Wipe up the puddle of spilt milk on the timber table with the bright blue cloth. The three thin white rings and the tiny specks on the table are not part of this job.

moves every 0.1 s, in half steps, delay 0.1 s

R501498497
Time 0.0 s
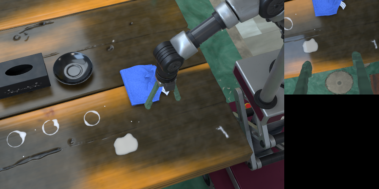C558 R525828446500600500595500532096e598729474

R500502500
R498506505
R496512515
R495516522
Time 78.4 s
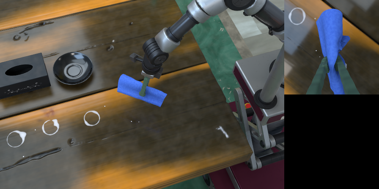C558 R509864481487599500540505592005e581742494

R507504545498534496500
R506504543499534494500
R505504541499532494500
R503508536498530496500
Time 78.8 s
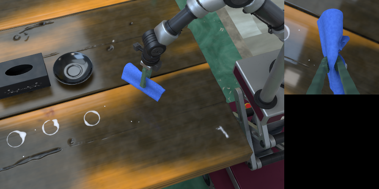C558 R510865491491600501562504578005e582742497

R502510534498530496500
R502512534498530495500
R501512532498530495500
R500510529498528496500
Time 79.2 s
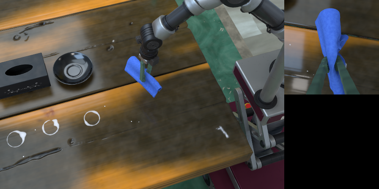C558 R510868499495600501578503562005e580744500

R502508523500526496500
R501510522500524496500
R499510518499520498500
R500510515499518498500
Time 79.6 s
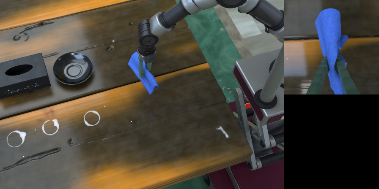C558 R510870505498600501589501546005e578746501

R501506513499516498500
R500506509499514498500
R501506506499512498500
R502504504500508500500
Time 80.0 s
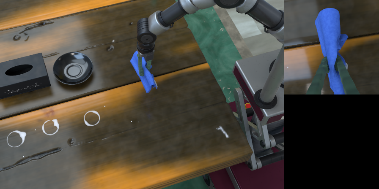C558 R510872508500600500594500535005e577748502

R501502502500504500500
hold
hold
hold
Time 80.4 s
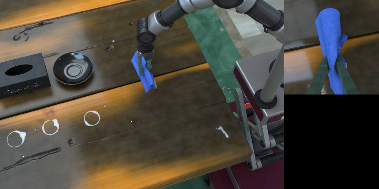C558 R510872509500600499595500532005e577749503

hold
hold
hold
hold
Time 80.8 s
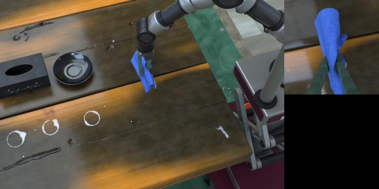C558 R510872509500600499595500533005e577749503

hold
hold
hold
hold
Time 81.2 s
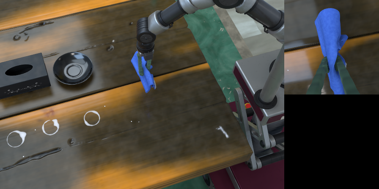C558 R510872508500600499595500533005e577749503

R501502497
R503506497
R501510497
R501514497
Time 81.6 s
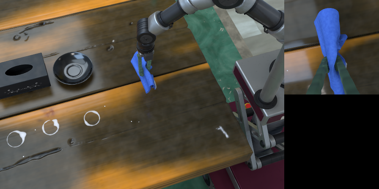C558 R510873508500600499595500533005e576749503

R500520496
R500526496
R498528496
R499528498
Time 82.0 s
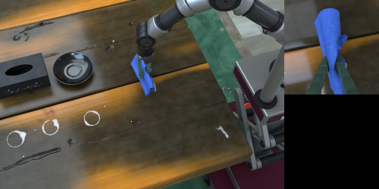C558 R510878508500600499595500533005e575751503

R498528496
R497530497
R497530497
R498530496
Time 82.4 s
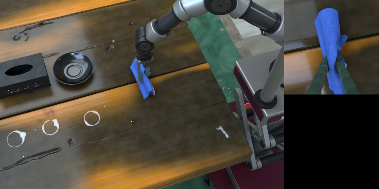C558 R509885508500600500595500533005e572756503

R500526496
R500524496e486532528
R500522496e489530529
R501518497
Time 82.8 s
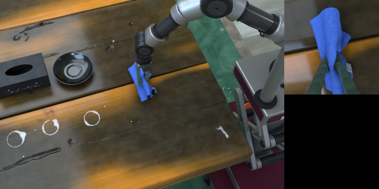C558 R509891507500600499595500533005e569760503

R501512497
R501506497
hold
R502500499
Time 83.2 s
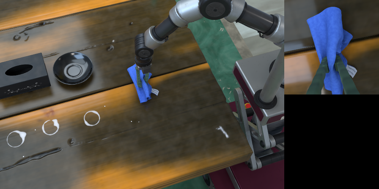C558 R509893507500600500595500533005e568762503

hold
hold
R501500497
hold
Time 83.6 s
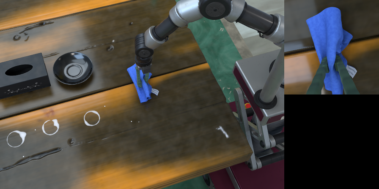C558 R509894508500600500595500533005e568762503

R501500497500500500519
hold
hold
hold
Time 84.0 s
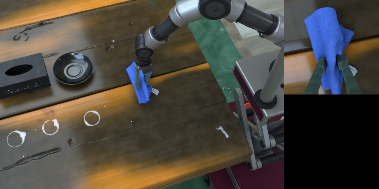C558 R509894507500600499595500533025e568762503

R501498497500500500526
hold
hold
hold
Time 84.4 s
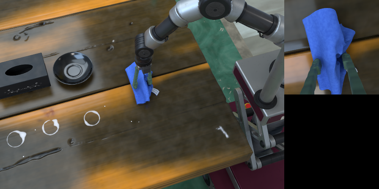C558 R509894507500600499595500532050e568762504

R501498497502500499524
hold
R501496497500500500520
R501494497
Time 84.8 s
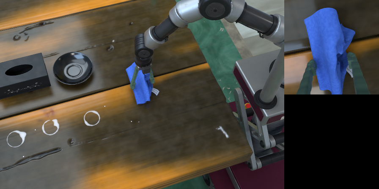C558 R509893507500600500595500533079e568762503

R501488497
R501480497
R501468497
R502460499
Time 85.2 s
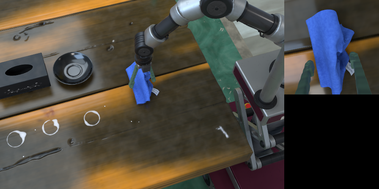C558 R509890507500600499595500532085e569761503

R502454499500500500504
R502450499
R502444499500500500504
R502440499
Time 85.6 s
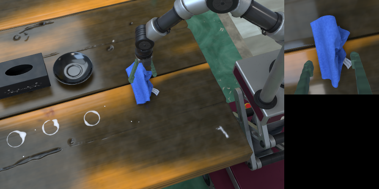C558 R509880508500600499595500532091e573754503

R503440497
R501440497
R501440497502500499503
R501442497
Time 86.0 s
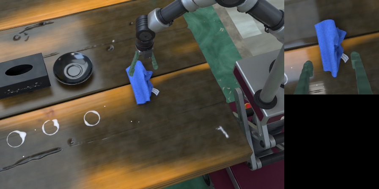C558 R509867508500600499595501532093e578747503

R501444497
R501450497
R500456496499500498500
R500462496
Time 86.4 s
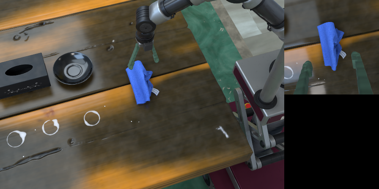C558 R509855508500600500595500532094e582741502

R500470496
R501480497
R501488497
hold
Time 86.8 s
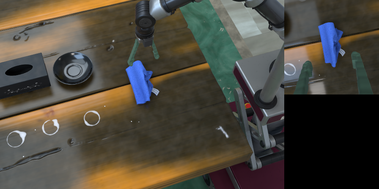C558 R509849507500600500595500532094e585739502

hold
hold
hold
hold
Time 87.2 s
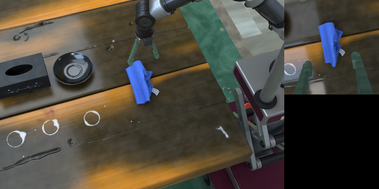C558 R509849507500600500595500532094e585739502

hold
hold
hold
hold
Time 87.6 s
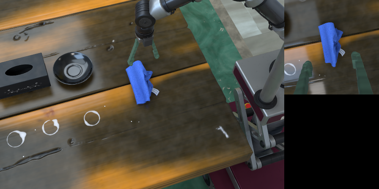C558 R509849507500600500595500532094e585739502

hold
hold
hold
hold
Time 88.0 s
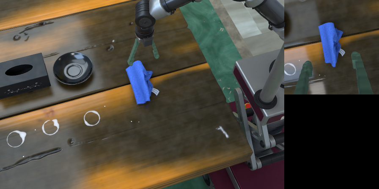C558 R509849507500600500595500532094e585739502

hold
hold
hold
hold
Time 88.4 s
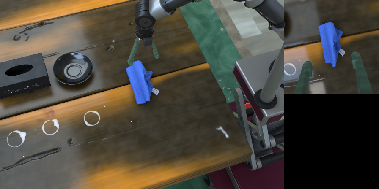C558 R509849507500600500595500532094e585739502

done
